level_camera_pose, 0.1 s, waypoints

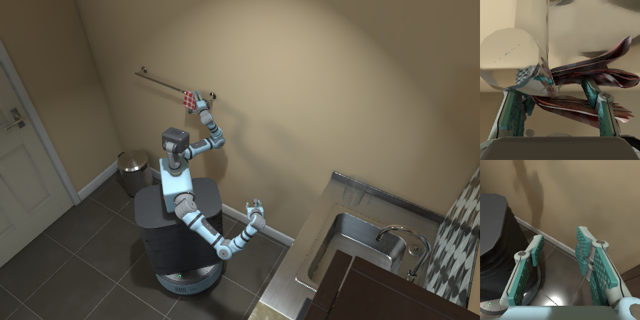R 80 1612 1242, -6 51 86, 100 2 6, 47. L -271 1362 1894, -36 0 93, 0 100 0, 65. Camera 2523, 0 71 70, 100 0 0
R520903560494551586600502506047 L432840723464500593500600500065

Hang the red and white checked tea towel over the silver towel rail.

R520903560494551586600502505047 L433839723465501594500600499078
